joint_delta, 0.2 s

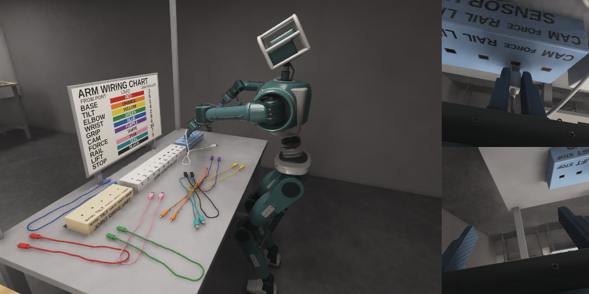R joints 50 84 -47 129 60 -66 48, 461 -345 207, 64 0 -76, 0 100 0, 110. L joints 80 -1 -99 71 46 -69 81, 581 -83 78, 61 -4 -79, 6 100 0, 15. Torso joints 406. Base. Camera -37 1204 598, 27 -88 -39, -95 -31 3

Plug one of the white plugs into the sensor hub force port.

R500498500498500499498500 L496494500488502505494485 B500500500
